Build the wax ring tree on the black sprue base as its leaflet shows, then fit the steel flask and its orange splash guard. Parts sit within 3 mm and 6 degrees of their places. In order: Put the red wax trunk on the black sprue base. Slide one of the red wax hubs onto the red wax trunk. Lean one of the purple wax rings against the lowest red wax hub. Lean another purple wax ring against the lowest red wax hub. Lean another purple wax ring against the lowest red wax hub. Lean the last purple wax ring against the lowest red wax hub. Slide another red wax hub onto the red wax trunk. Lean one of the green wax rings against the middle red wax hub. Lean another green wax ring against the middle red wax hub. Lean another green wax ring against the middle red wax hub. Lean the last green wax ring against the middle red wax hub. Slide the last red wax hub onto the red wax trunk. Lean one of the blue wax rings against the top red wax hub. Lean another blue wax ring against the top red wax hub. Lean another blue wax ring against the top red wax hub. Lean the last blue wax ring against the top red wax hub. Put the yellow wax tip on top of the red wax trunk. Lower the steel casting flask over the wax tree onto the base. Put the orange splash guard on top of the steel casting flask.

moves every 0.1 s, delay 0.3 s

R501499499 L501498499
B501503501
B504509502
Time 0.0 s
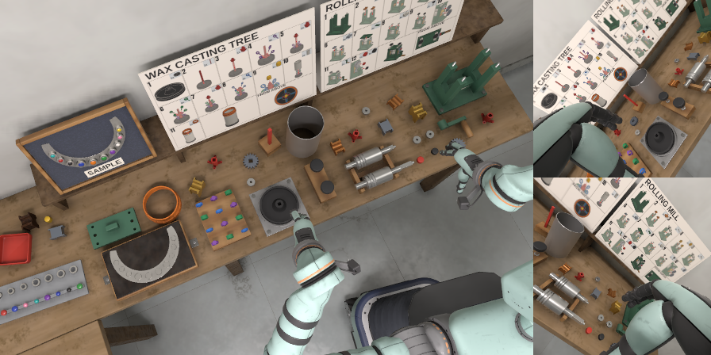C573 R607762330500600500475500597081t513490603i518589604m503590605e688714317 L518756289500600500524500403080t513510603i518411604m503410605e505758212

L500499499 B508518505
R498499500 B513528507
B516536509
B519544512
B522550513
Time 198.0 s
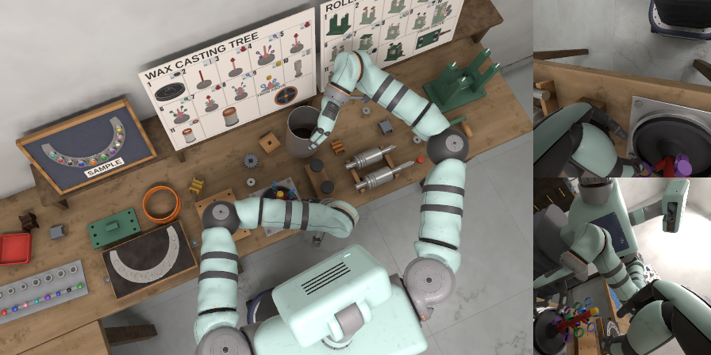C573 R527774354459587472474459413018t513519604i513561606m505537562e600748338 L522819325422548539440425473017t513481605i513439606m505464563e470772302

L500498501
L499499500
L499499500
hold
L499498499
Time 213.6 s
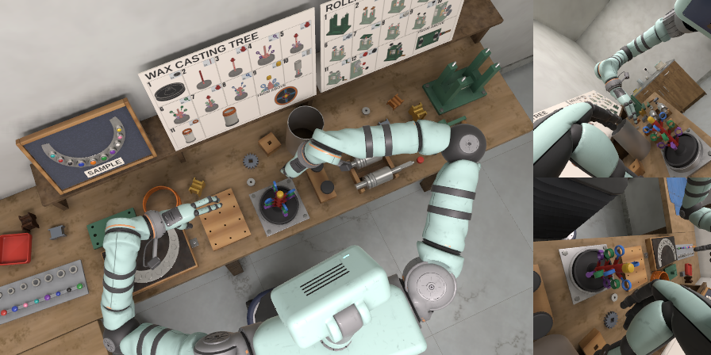C573 R517788344505585552426538445074t513493604i515586605m503573606e603732334 L459777307546586520426550455080t513511603i518411604m503411605e410799236

hold
R501498500500499503500
R499497505500494513500
R498496509500489524500e533523496
R499495512500487529500
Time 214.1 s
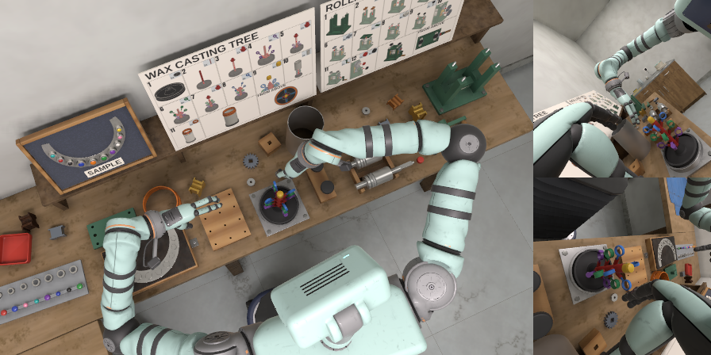C573 R517788344504585552426537444081t513489603i518589604m503590605e603732334 L459777307546586520426550455080t513511603i518411604m503411605e410799236

R501494514502488530500
R506488520506493530500
R513481525510500530500
R519476528513505529500
R523473530514509528500
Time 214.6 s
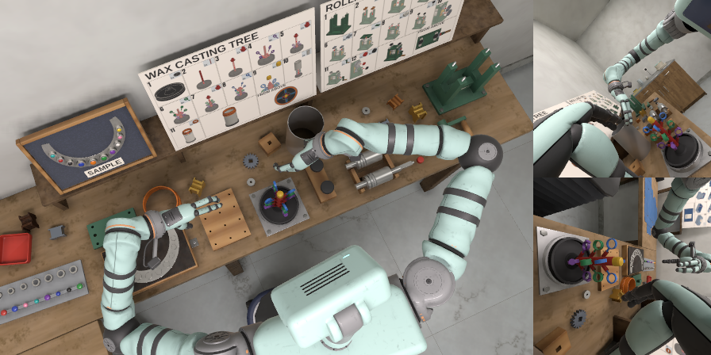C573 R514786350457575549428504430081t513489603i518589604m503590605e621748330 L459777307546586520426550455080t513511603i518411604m503411605e410799236

R529470533515514526500
R534467535514519523500
R536465534511523521500
R536465531507525519500
R533467527500526517500
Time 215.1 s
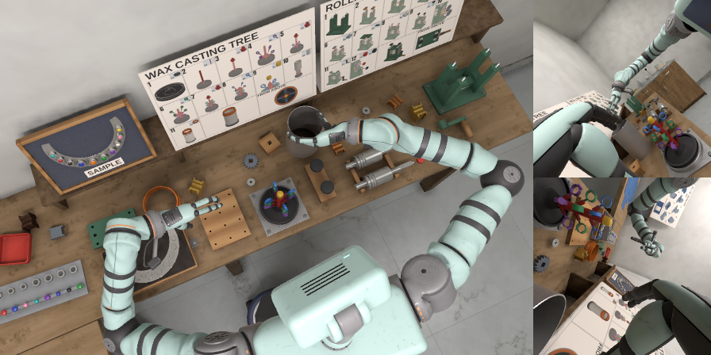C573 R528768370440529575420481443081t513489603i518589604m503590605e638760319 L459777307546586520426550455080t513511603i518411604m503411605e410799236

R530471524493527516500
R522479519485525514500
R512488514479520512500
R500496507474515510500
R491501501470511507500
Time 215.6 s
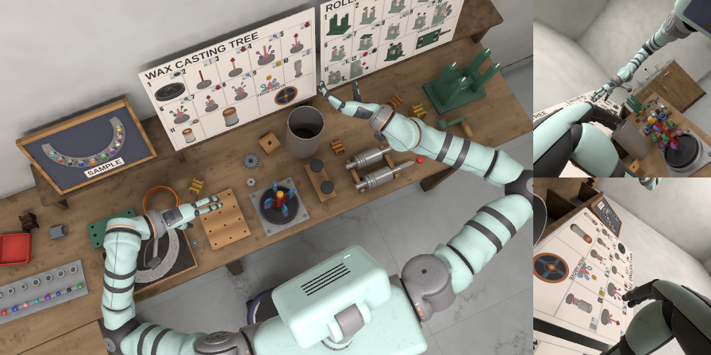C573 R544753385471519594412456482081t513489603i518589604m503590605e642744313 L459777307546586520426550455080t513511603i518411604m503411605e410799236

R483505496468507503500
R479507492468504500500
R479508488469501495500
R481509486470498490500
R486508487472494487500
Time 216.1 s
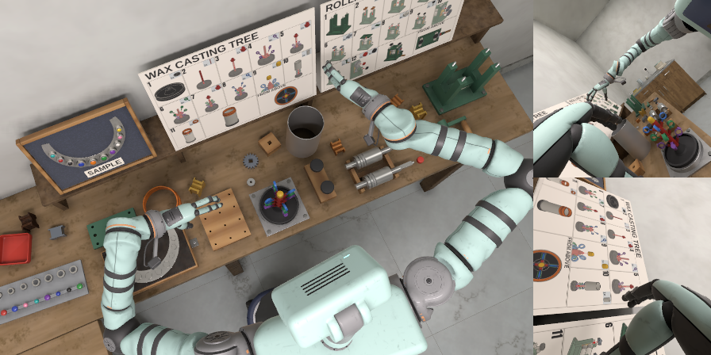C573 R540756386487567573419451531081t513489603i518589604m503590605e633734318 L459777307546586520426550455080t513511603i518411604m503411605e410799236

R493509489473489485500
R501510492476484485500
R507511496478481486500
R515513500480477488500
R521516503483474492500
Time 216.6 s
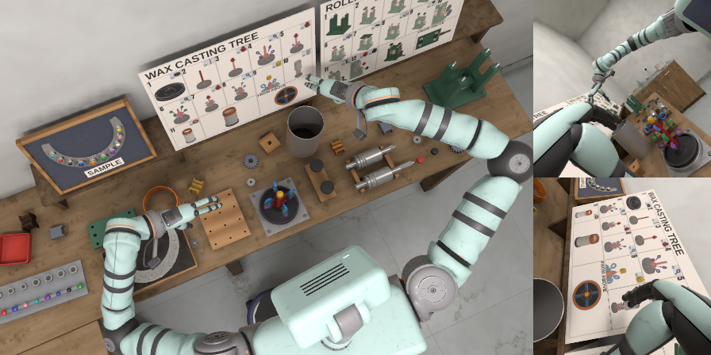C573 R535762380501594534407488536081t513489603i518589604m503590605e620725324 L459777307546586520426550455080t513511603i518411604m503411605e410799236

R527522507487473499500
R532526510490473504500e497536513 Le500499501
R530524509492477505500e495536512
R523520507494483504500e492527509
R513511503497491502500e493514506
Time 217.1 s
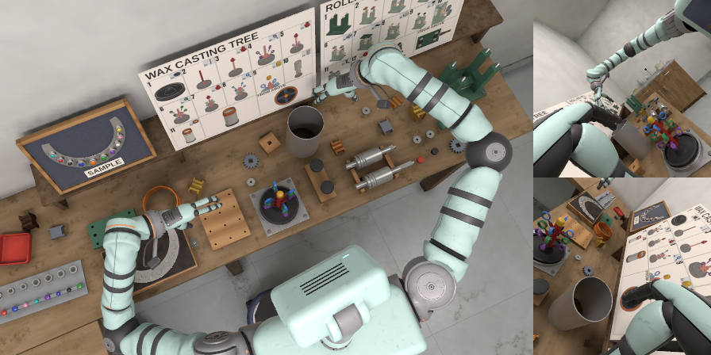C573 R547774382504600505401504485081t513489603i518589604m503590605e615736331 L459777307546586520426550455080t513511603i518411604m503411605e410799236

Re496507503
hold
hold
hold
hold
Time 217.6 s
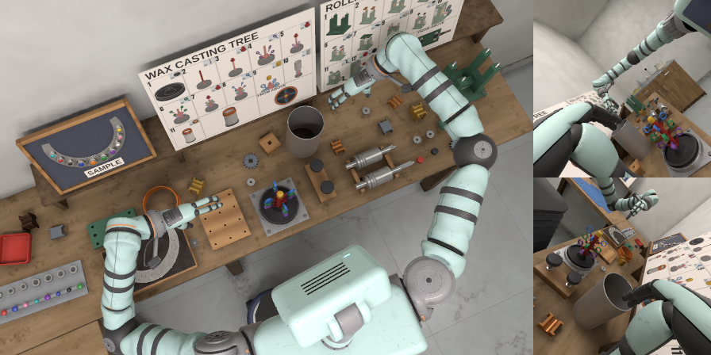C573 R553779384499600500405499469081t513489603i518589604m503590605e613744333 L459777307546586520426550455080t513511603i518411604m503411605e410799236

R491504496t500505501i500495501m500494500 L508500508499501502500t500490501i500506501m500506500
R480509492t500511501i500489501m500489500e492511505 L516501518498502504500t500484501i500511501m500512500
R474513490500500499500t500513501i500488501m500488500e490519507 L524503529498502506500t500485501i500512501m500513501e507493540
R473517490t500513500i500488500m500488500e489519507 L530503538498502507500t500488500i500512500m500513500e512491550
R479517492t500512500i500489500m500488500 L535504544497503508500t500487500i500512500m500512500e518487556
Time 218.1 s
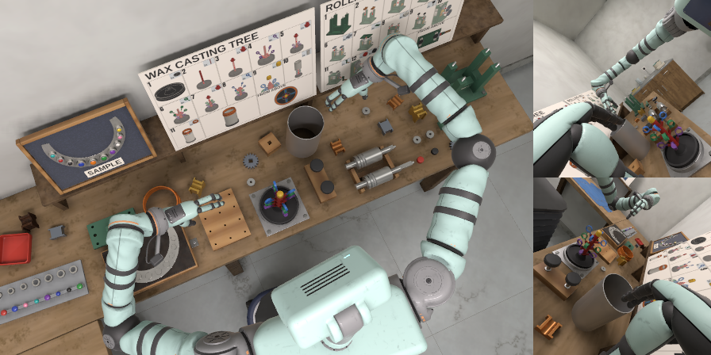C573 R548782382500600500405500469077t513495604i518583605m503584605e612746334 L462778310544588518424547456072t513502604i518417605m503417605e410797241

R486512495t500512500i500489500m500488500 L538504548497504510500t500487500i500511500m500512500e524483558
R494506496t500513500i500489500m500488500 L540505548497505513500t500489500i500511500m500512500e530477560
Rt500508500i500492500 L540506548496506516500t500500499i500501500m500501500e536472559
Ri500497500m500499500 L541504547497505515500t500496499i500504499m500501499e543471554
Rt500499500i500497500m500498500 L543503546498504512500t500498500i500505500m500505500e548473547
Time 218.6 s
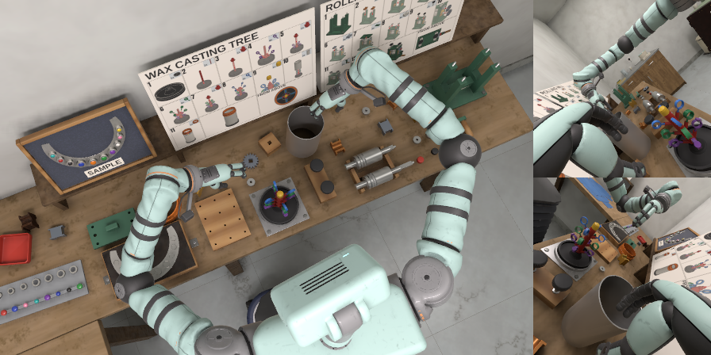C573 R538790379501600500405500469039t513514605i518565606m503565605e609752336 L480782335529595508414530460034t513483605i518435606m503436605e420789271

Rt500501500i500498500 L542503544499503510500i500505500m500505500e551476540
Rt500503499i500496499 L539503541500502508500t500498500i500504500m500504500
Rt500502500i500498500m500498500 L534503535501502506500t500497500m500500499
Ri500498500m500499500 L527505528501502505500t500499500m500501500
Rt500504499i500497499m500498499 L518508518501501505500t500498500i500502500m500501500
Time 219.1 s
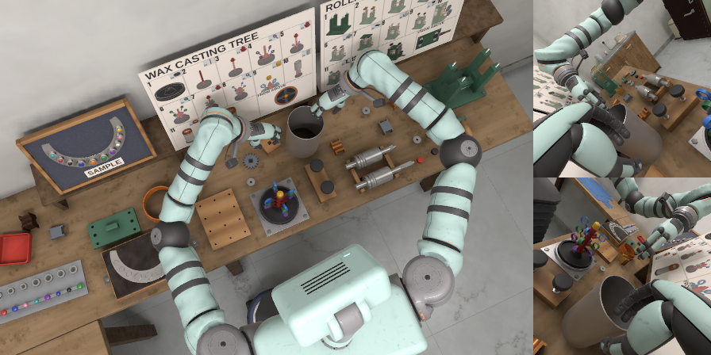C573 R539790379500600500405500469029t513518604i518559605m503560605e609752336 L502785360508600500406507466026t513480604i518441605m503441605e446774296

Rt500501500i500499500m500499500 L511510510501501505500t500501500i500500501
Rt500504500i500497500m500498500 L504506503i500499500
Rt500500501i500502501 Li500499500
L499499498
Ri500502500
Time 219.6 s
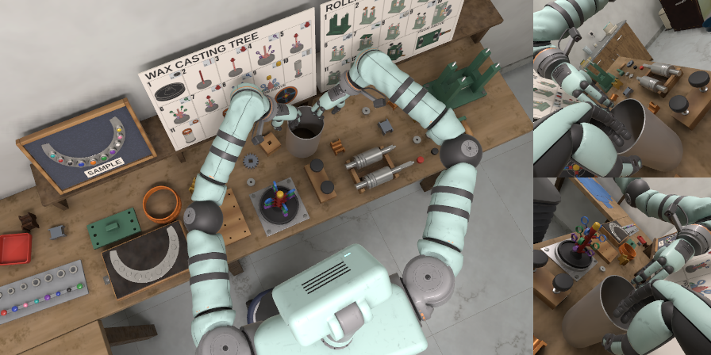C573 R539790379500600500405500469023t513521604i518556605m503558605e609752336 L511790370500600500405499469024t513479604i518443606m504442605e461767301

hold
hold
hold
R498498498
hold
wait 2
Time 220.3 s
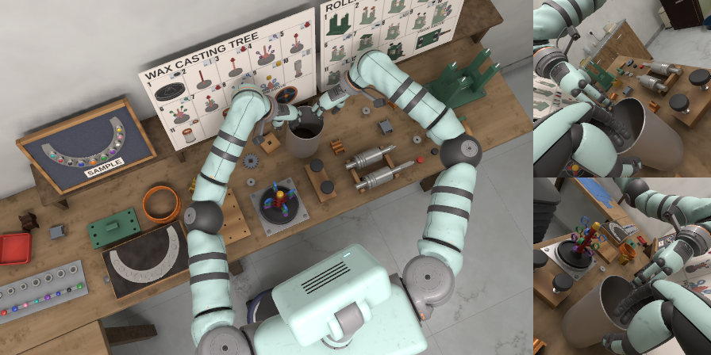C573 R538790379500600500405500469024t513521605i518558605m503557605e609752336 L511790370500600500405500469024t513479604i518442605m504442605e461768301

R495502495 L503501499
R491506493 L507505500500500499500
R494510495 L505509499
R498512498 L501511498
R499511498 L499511498
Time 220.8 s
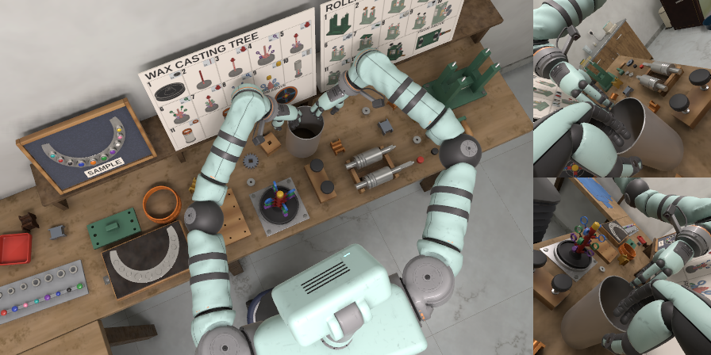C573 R537791378500600500405500469024t513521605i518558605m503557605e608753336 L512791370500600500405500469024t513479604i518442605m504442605e462768301

R500509498 L499509498
R500505498 L499504498
hold
hold
hold
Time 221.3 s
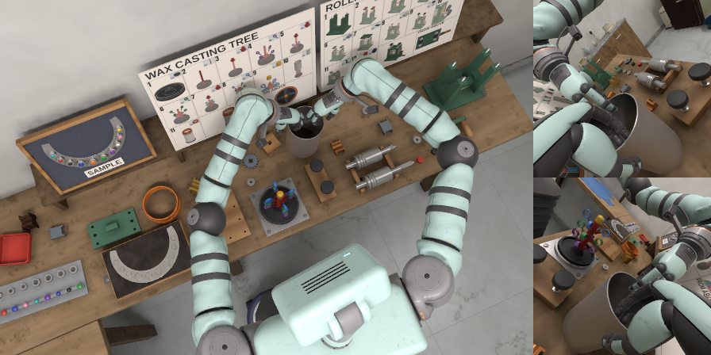C573 R536797377500600500405500469024t513521605i518558605m503557605e609756336 L513797371500600500405500469024t513479604i518442605m504442605e462771301

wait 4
Rt500506499i500495500m500496500 Lt500496500i500506500m500504500
hold
Rt500506500i500495500m500495500 Lt500496500i500506499m500504500
Ri500495500m500495500 Lt500496500i500506499m500504500
Rt500503500i500495500m500495500 Li500505500m500504500
Rt500505500i500494500m500495500 L499499497t500496500m500504500
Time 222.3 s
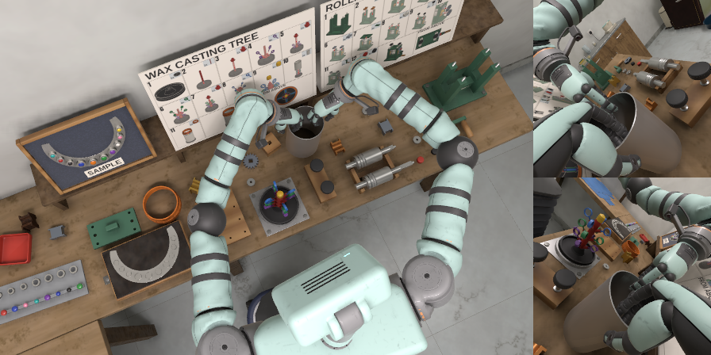C573 R536797377500600500405500469014t513526604i518553605m504553605e609756336 L513797371500600500405500469016t513476604i518448605m504446605e462771301

Rt500505500i500494500m500495500 Lt500496500i500504500m500504500
Rt500505500i500494500m500495500 L499498498t500496500i500505500m500504500
Rt500505500i500495500m500495500 Lt500496500i500503500m500505500
Rt500505498i499495498m500499499 Lt500496500i500500499m500505500
Rt501516493i499488494m500496497 Lt500496500i500499499m500499500
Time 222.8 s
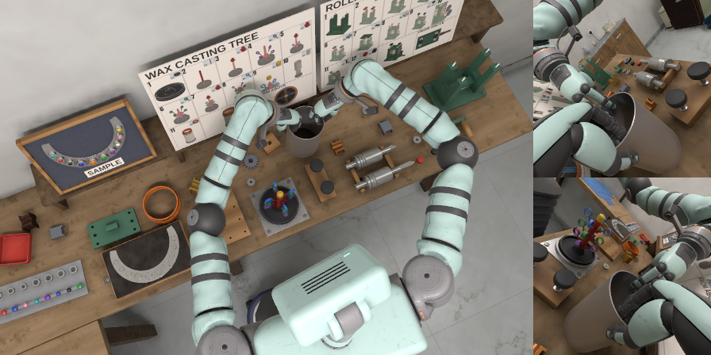C573 R536797377500600500405500469001t513532605i518545606m503546605e609756336 L513797370500600500405500469005t513470604i518453606m504452605e462772301

Rt503525487i498482491m501492495 Lt500496500m500499499
Rt504528485i498480489m501491495 Lt500499500i500501500m500502499
Rm500491495 Lt501490496i499508497m500507498
Rt503527485 Lt502480490i499515494m500511496
Lt503473485i499519491m501512494
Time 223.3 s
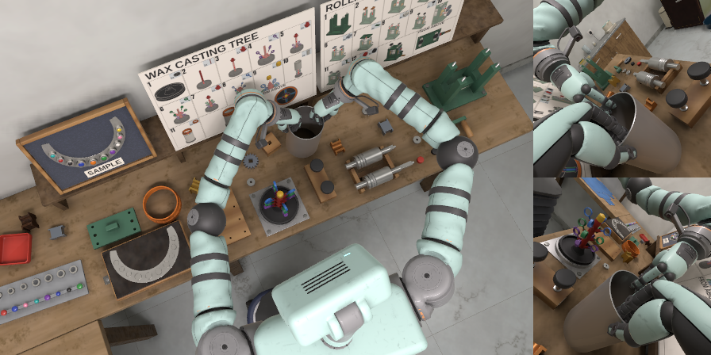C573 R536797377500600500405500469000t513535604i518543605m505544604e609756336 L512797370500600500405500469000t513466604i518453605m503453606e462772301

R499496499
R499495499 L499496498i498518491m501512494
R500493498 L499493498t503480490i500513493m500509495
R500490498 L499490497i500513494
R500486498 L499486497t503478488i499515493m501510495
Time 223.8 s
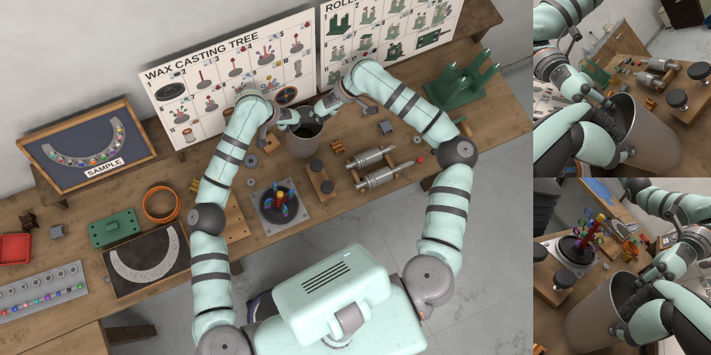C573 R536797378500600500405500469000t512535604i517543605m502544604e608756336 L512797371500600500405500469000t513464604i517456605m504455605e462772301

R500483498 L499483497t503475486i497517491m500511494
R500485498 L499485497t503474485i498518491
R500490498 L499490498m498512494
L499495498
R499497498500501500500
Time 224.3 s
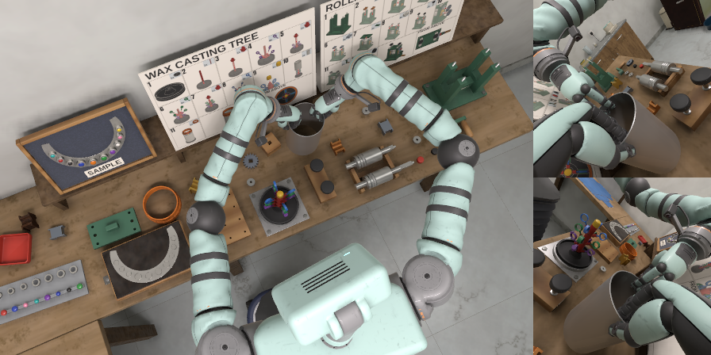C573 R536791378500600500405500469000t512535604i517543605m502544605e608753336 L512791370501600500405500469000t514464603i518455605m507455605e462768301

hold
hold
R500490496 L498490496
R499482494 L498482494
R497475490 L496476489
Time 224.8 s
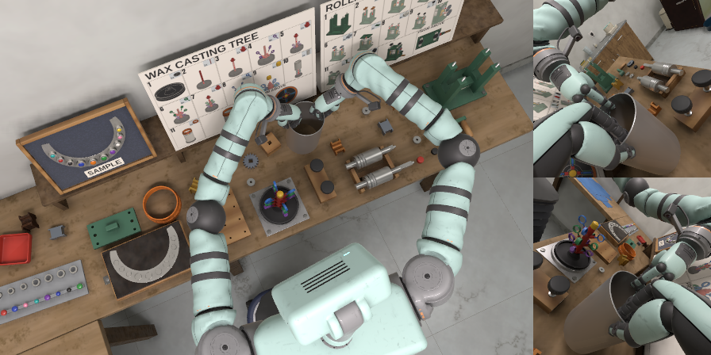C573 R536791378500600500405500470000t512535604i517543605m502544605e608753336 L512791371501600500405501469000t512464604i518456605m501455606e462768301

R495472485 L494472484
R493469478 L492468478
R491466473m503490495 L490466472
R489465467 L488465467
R488465464e502479495 L487464464
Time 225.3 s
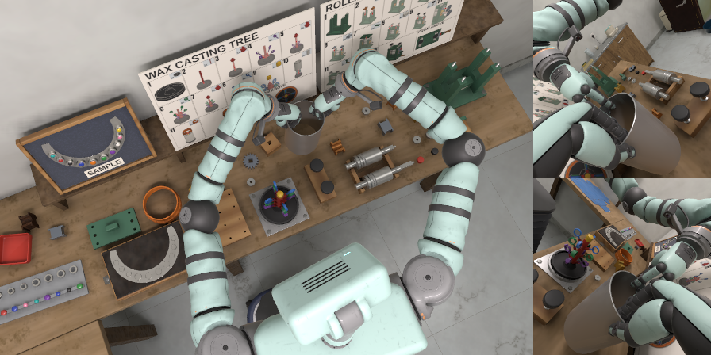C573 R533777370500600500405500470000t512535604i517543605m502545605e610747335 L510777363500600500405501469000t512464604i518456605m501455606e456764301

R487465462 L487465461m503513492
R487467461 L486467460
R486470460 L486470460
R486473461 L486473461m498511494
R487477462 L487476462
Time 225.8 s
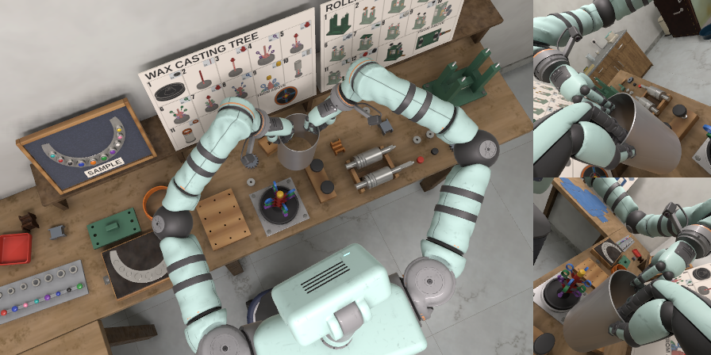C573 R527762353500600500405500470000t513536604i517543605m507544605e612736332 L504761346500600501405501469000t514464604i518456605m506456605e441758296

R488481464 L488480464
R490485467 L489485468
R491490471 L491490471
R492498477 L492498476
R494505482 L494504482499500501500e491508493
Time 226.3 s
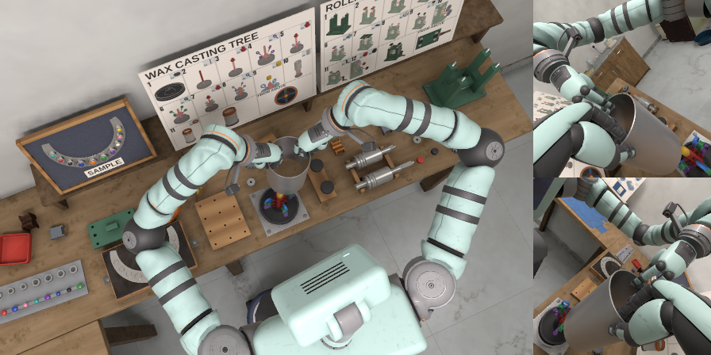C573 R521752334500600500405500470000t513536604i517543605m507544605e610729330 L498751327501600501405501469000t512465604i518456605m501455605e428752288

R497508489 L497507490m503512493
R500508495 L499508495
Rt505527485m497490494
R501499498
hold
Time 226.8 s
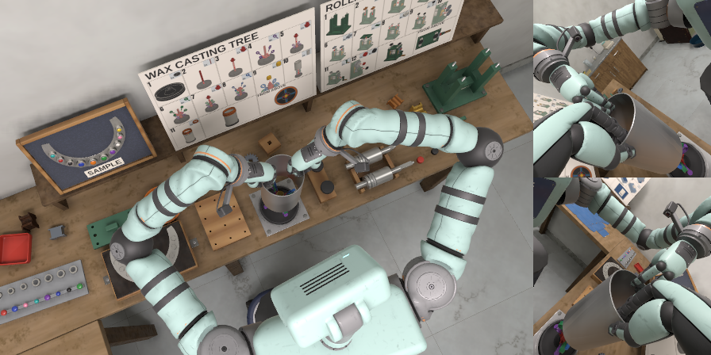C573 R518755327500600500405500470000t513535604i517543605m507544605e610729330 L495754319500600500405500469000t513464604i518456605m504456605e424755284

R500497498501500500500m500491495 L500498498
hold
hold
hold
hold
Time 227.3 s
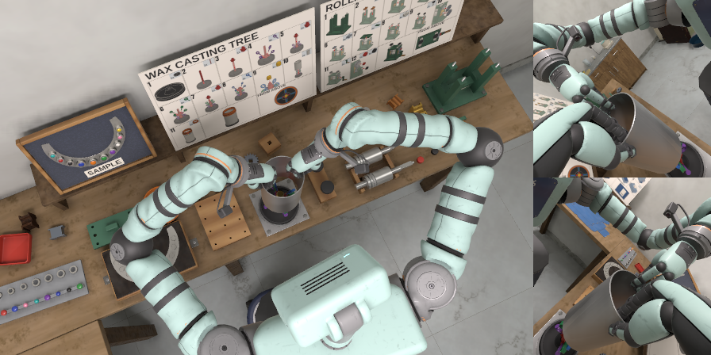C573 R518755327500600500405500469000t512535604i517543605m502545605e610729330 L495755319500600500405500469000t514464604i518456605m505456605e424755284

R501499501 L500498500
R501501503500500501500 L500499502
R500504502 L500503502
R501508500 L500508500
R501515499 L500515498
R500521499 L501520498500500501500
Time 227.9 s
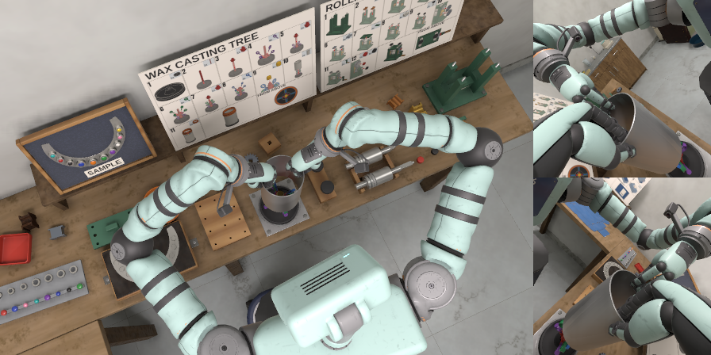C573 R518756328499600500405499469000t512535604i517543605m502545605e610731331 L495755320500600500405500469000t514464604i518456605m505456605e424756284

R500528498e503511503 L501527498
R501531498 L500532498
R500526499 L500527498
R500518499 L500518498
R501511498 L500510498
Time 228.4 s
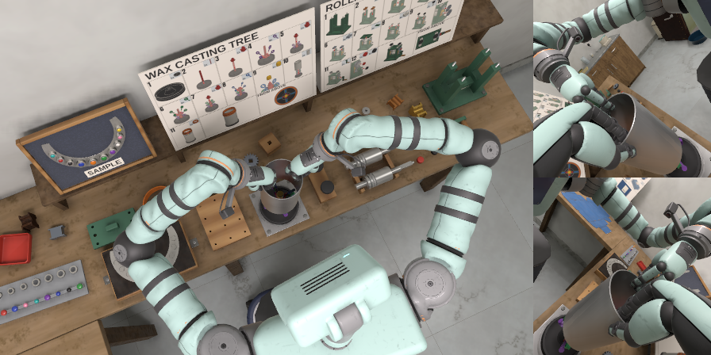C573 R518769328499600500405499469000t513535604i517543605m501545605e612737332 L495768320499600500405499469000t514464604i518456605m505456605e423767283

R501506498 L501505498
L501501498e503507500
hold
hold
hold
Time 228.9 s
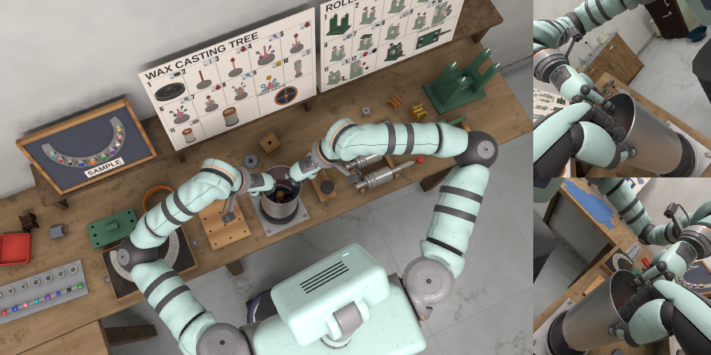C573 R518778328499600500405499469000t513535604i517543605m501545605e612740333 L495777320499600500405499469000t514464604i518456605m505456605e423773281

hold
hold
Rt504527485i499481490m503490494
hold
L501497499
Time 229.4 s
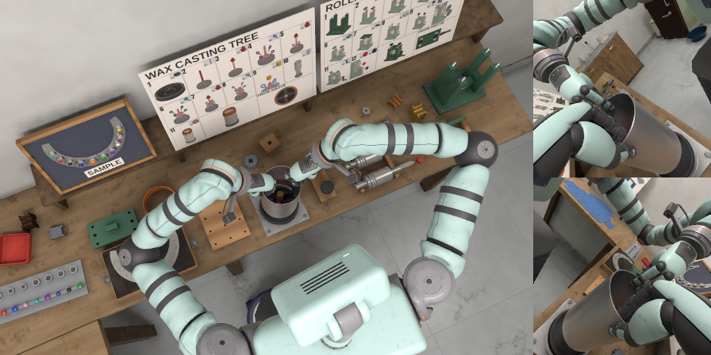C573 R518778328499600500405499469000t513535604i517543605m501545605e612740333 L495777320499600500405499469000t514464604i518456605m505456605e423773281

hold
hold
R499498498500500499500 L500499498
R499499498 L499500498500500499500
R499503498501500499500 L499504499
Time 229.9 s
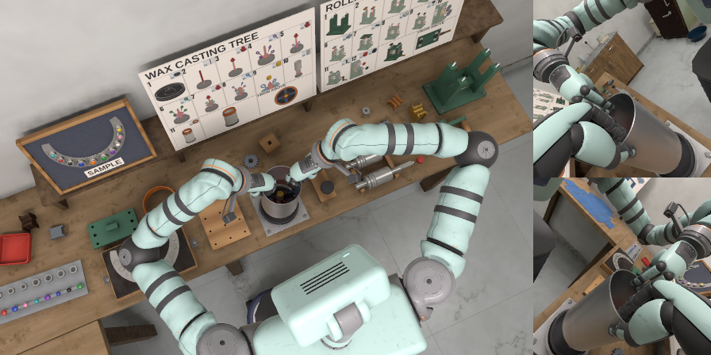C573 R518778328499600500405499469000t513535604i517543605m506544604e612740333 L495777320499600500405499469000t514464604i518456605m505456605e423773281

R499508498 L499509499501500499500t503474486
R498512498501500499500 L499513498501500499500
R497514498501500498500 L498515497501500498500
R497513497501500497500 L498516497501500497500
R498512497t505527485m498490494 L498515498
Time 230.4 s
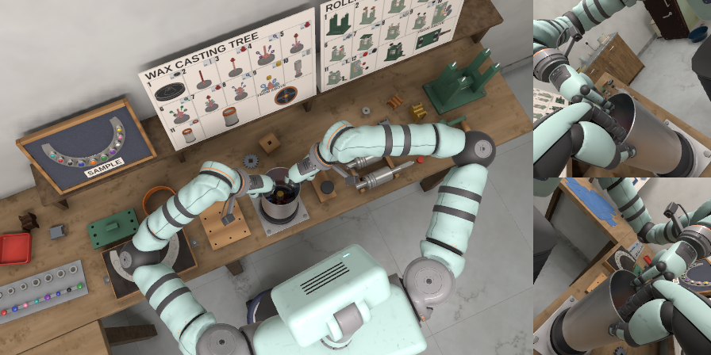C573 R517782328501600501405501469000t513535604i517543605m506544604e611741333 L494782320501600500405501469000t514465604i518456605m505456605e423778279

R499509498501500499500 L499510498500500499500
R500505499501500499500 L501505498500500499500
L501501499
R501498498 L501499499
R500498498
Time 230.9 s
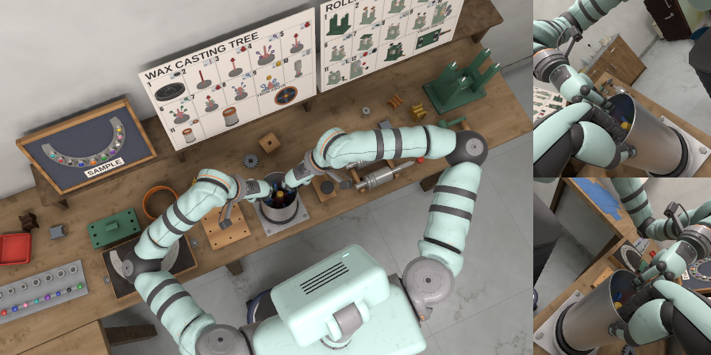C573 R517789328505600502405505470000t513535604i517543605m506544604e609744335 L494790320505600501405505469000t514465604i518457605m505456605e422786275

hold
hold
hold
L500498499
R500498498500500499500 L500499499501500499500
R500499499 L500500499
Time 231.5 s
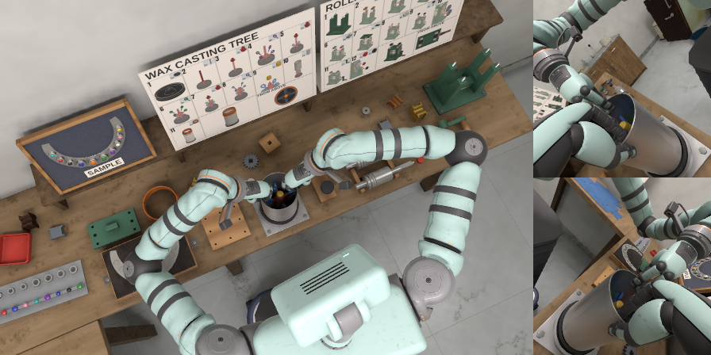C573 R517790328505600502405505470000t513535604i517543605m506544604e609744335 L494790320505600501405505469000t514465604i518457605m505456605e422786275

R500499499 L500500498500500500500
R500499498
R500498498500500501500 L501497499500500501500
R501498499500500502500 L501497499500500502500
R501499499t506527485 L501497498499500502500e503500503
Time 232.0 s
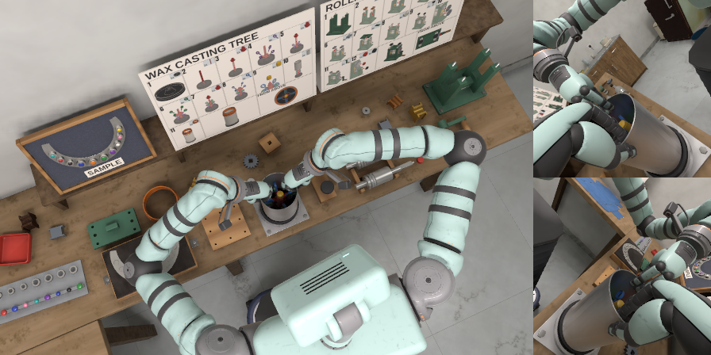C573 R516790328506600502405506469000t513535604i517543605m506544604e608744335 L494791320505600501405506469000t514465604i518457605m505456605e422787274

R501499499500500501500 L501497499499500502500e504500503
R501499499499500502500 L501497499e502498503
R502499499 L502498499500500502500
R503500499500500501500 L503498499
R502499499500500501500 L502498500500500501500
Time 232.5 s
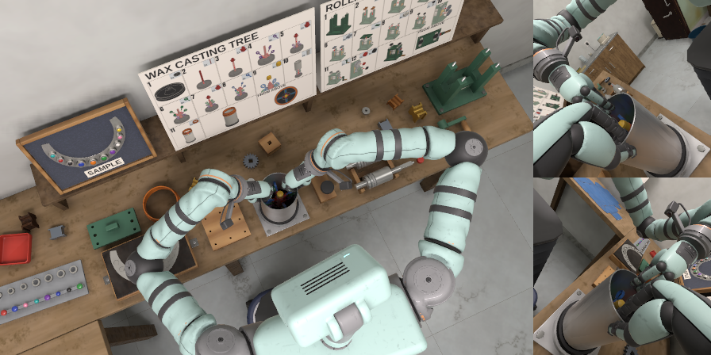C573 R517791328503600501405503469000t513535604i517543605m506544604e610746335 L494791320503600500405503469000t514465604i518457605m505456605e423786276

R502499499 L502499499
hold
hold
hold
R500499498 L500499498
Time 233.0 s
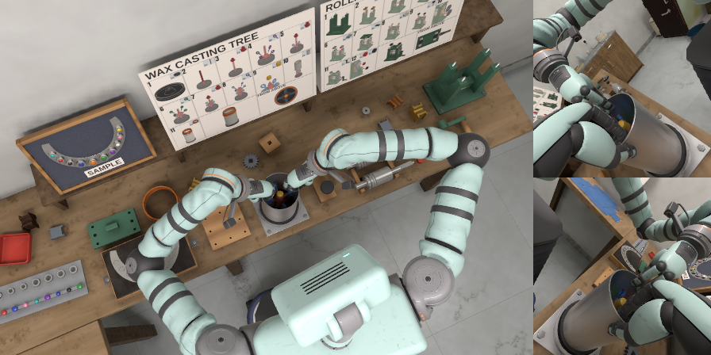C573 R518792328501600500405501469000t513535604i517543605m506544604e611747334 L495792320501600500405501469000t514465604i518457605m505456605e424786277

R500501498500500501500 L500500498
R501501498 L501501499
R501501499 L501501499
hold
L500498498500500501500
